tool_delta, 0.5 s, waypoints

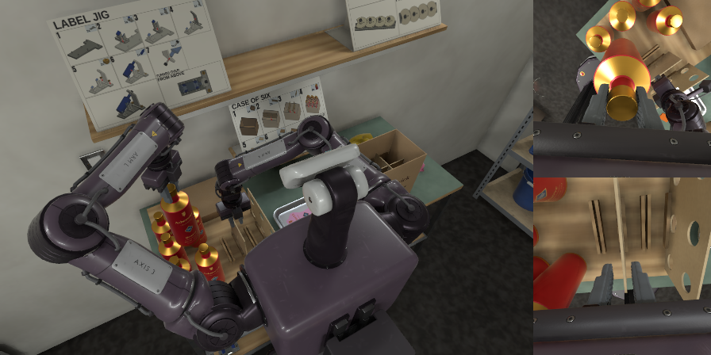R -151 1009 687, 0 100 0, 89 0 45, 22. L -290 706 580, 0 100 0, 31 0 95, 31. Base. Camera 1214, -3 75 67, 100 4 0

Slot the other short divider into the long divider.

R499501558499500500500 L500500498500500500469 B500500500
